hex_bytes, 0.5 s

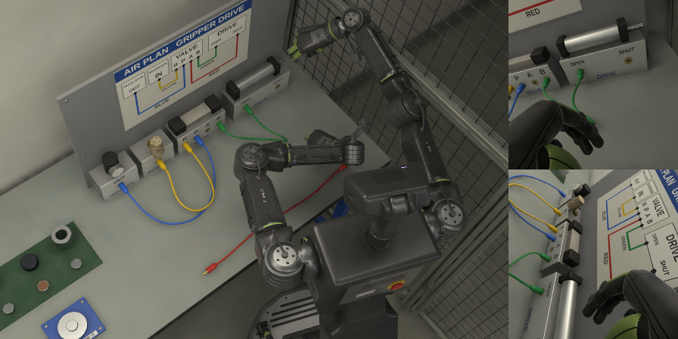R 248 1557 1250, -17 95 27, -95 -8 -30, 30, tips 15 24 125, 24 69 125, 6 70 125, -10 40 66, -22 39 59. L 325 1734 1041, 14 95 30, 84 5 -54, 30, tips 15 -24 124, 23 -69 126, 6 -70 125, -10 -40 66, -21 -39 60. Base. Camera 1856, 6 88 48, 100 -6 0

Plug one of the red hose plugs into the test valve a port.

7FE7F3805800800800B08800800800800800800800800800800800800800800800803BE7A0D7426E3B60B07800800800800800800800800800800800800800800800800800800
